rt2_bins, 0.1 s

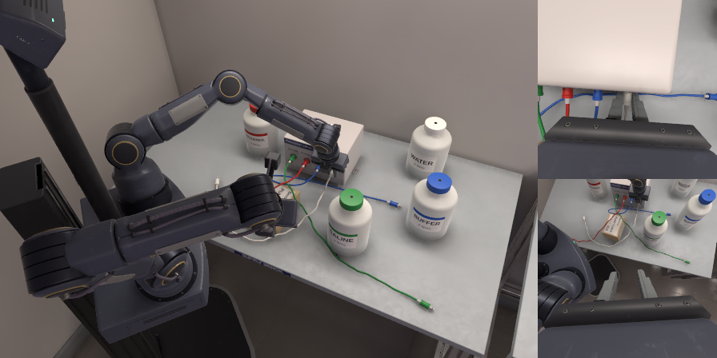R 316 -302 456, 26 44 -86, 85 -52 0, 36. L 659 74 77, 24 21 -95, 64 -77 -1, 15. Base. Camera 143 -836 1176, 21 65 -73, 92 -37 -7

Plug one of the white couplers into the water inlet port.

0 128 128 128 128 128 128 172 129 128 128 128 128 128 255 128 128 128
